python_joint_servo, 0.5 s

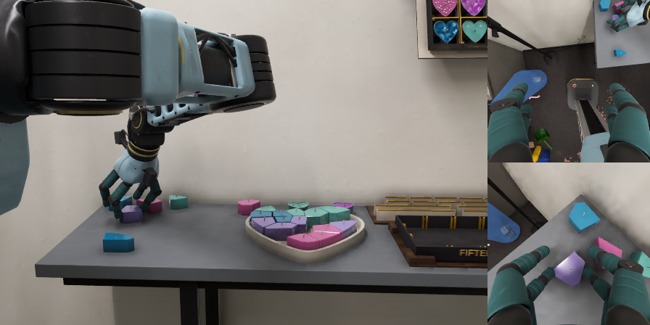R joints 85 23 -103 72 -87 44 -97, 610 -25 885, 29 41 -87, 81 -59 0, 53, tips 19 -35 131, 19 35 131, -19 28 131, -19 -29 131. L joints 128 60 -78 125 -57 110 -18, 323 201 1214, 20 0 -98, 0 -100 0, 112, tips 19 66 131, 19 -66 131, -19 -66 131, -19 66 131. Torso joints 703. Base. Camera -357 -456 1197, 96 18 -22, 19 -98 -1
right.servo_j([1.478, 0.401, -1.799, 1.252, -1.511, 0.770, -1.688])
right.gripper.move(0.053)
right.move_thumb(0.019, -0.035, 0.131)
right.move_index(0.019, 0.035, 0.131)
right.move_middle(-0.019, 0.028, 0.131)
right.move_ring(-0.019, -0.029, 0.131)
left.servo_j([2.231, 1.052, -1.353, 2.185, -1.002, 1.917, -0.314])
left.gripper.move(0.112)
left.move_thumb(0.019, 0.066, 0.131)
left.move_index(0.019, -0.066, 0.131)
left.move_middle(-0.019, -0.066, 0.131)
left.move_ring(-0.019, 0.066, 0.131)
torso.move(0.703)
base.move(0.000, 0.000, 0.000)

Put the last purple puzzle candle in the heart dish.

right.servo_j([1.501, 0.412, -1.791, 1.274, -1.506, 0.792, -1.678])
right.move_thumb(0.019, -0.034, 0.131)
right.move_middle(-0.019, 0.016, 0.128)
right.move_ring(-0.019, -0.018, 0.129)
